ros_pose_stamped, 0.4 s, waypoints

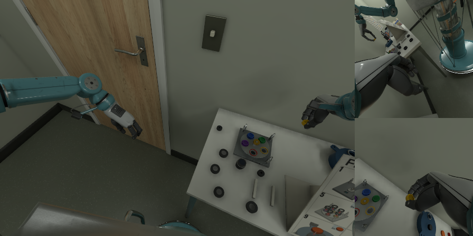R 503 -343 204, 0 0 -100, 95 -30 0, 17, tips 15 29 125, 24 60 125, 6 61 126. L 421 262 86, 0 0 -100, 18 98 0, 35, tips 15 -22 124, 24 -72 125, 6 -72 125. Base. Head 10 52. Camera 121 16 619, 60 11 -79, 18 -98 0
right_pose: {position: {x: 0.5028, y: -0.3430, z: 0.2040}, orientation: {x: 0.805, y: 0.593, z: -0.001, w: 0.001}}
right_gripper: {position: 0.0170}
right_thumb: {thumb_x: 0.0150, thumb_y: 0.0286, thumb_z: 0.1248}
right_index: {index_x: 0.0239, index_y: 0.0602, index_z: 0.1255}
right_middle: {middle_x: 0.0064, middle_y: 0.0610, middle_z: 0.1255}
left_pose: {position: {x: 0.4212, y: 0.2621, z: 0.0864}, orientation: {x: 0.089, y: 0.996, z: -0.002, w: 0.001}}
left_gripper: {position: 0.0345}
left_thumb: {thumb_x: 0.0149, thumb_y: -0.0221, thumb_z: 0.1242}
left_index: {index_x: 0.0240, index_y: -0.0715, index_z: 0.1251}
left_middle: {middle_x: 0.0064, middle_y: -0.0716, middle_z: 0.1254}
base: {forward: 0.0000, left: 0.0000, turn_left: 0.000}
head: {pan: 0.181, tilt: 0.909}

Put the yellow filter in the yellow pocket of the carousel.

right_pose: {position: {x: 0.5027, y: -0.3448, z: 0.2032}, orientation: {x: 0.805, y: 0.593, z: 0.000, w: 0.000}}
right_gripper: {position: 0.0018}
right_thumb: {thumb_x: 0.0155, thumb_y: 0.0447, thumb_z: 0.1202}
right_index: {index_x: 0.0227, index_y: 0.0529, index_z: 0.1232}
right_middle: {middle_x: 0.0061, middle_y: 0.0527, middle_z: 0.1222}
left_pose: {position: {x: 0.4212, y: 0.2603, z: 0.0868}, orientation: {x: 0.090, y: 0.996, z: 0.000, w: 0.001}}
left_gripper: {position: 0.0347}
left_thumb: {thumb_x: 0.0144, thumb_y: -0.0215, thumb_z: 0.1246}
left_index: {index_x: 0.0240, index_y: -0.0716, index_z: 0.1250}
left_middle: {middle_x: 0.0059, middle_y: -0.0717, middle_z: 0.1252}
base: {forward: -0.0022, left: 0.0140, turn_left: 0.019}
